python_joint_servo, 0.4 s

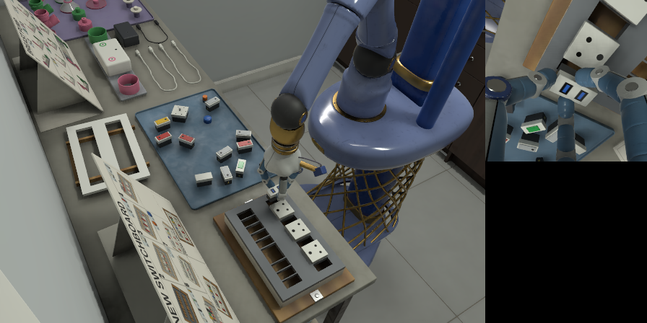R joints -22 25 0 111 1 46 19, 449 160 97, -3 0 -100, 100 3 -3, 23, tips 0 -19 146, 16 9 146, -17 10 146. Torso joints 523. Base. Camera 891 678 927, -36 -57 -74, -87 49 5
arm.servo_j([-0.384, 0.433, -0.004, 1.932, 0.024, 0.805, 0.334])
arm.gripper.move(0.023)
arm.move_thumb(0.000, -0.019, 0.146)
arm.move_index(0.016, 0.009, 0.146)
arm.move_middle(-0.017, 0.010, 0.146)
torso.move(0.523)
base.move(0.000, 0.000, 0.000)

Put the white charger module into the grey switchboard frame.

arm.servo_j([-0.382, 0.442, -0.003, 1.938, 0.027, 0.783, 0.331])
arm.gripper.move(0.008)
arm.move_thumb(0.000, -0.013, 0.144)
arm.move_index(0.008, 0.004, 0.142)
arm.move_middle(-0.008, 0.007, 0.142)
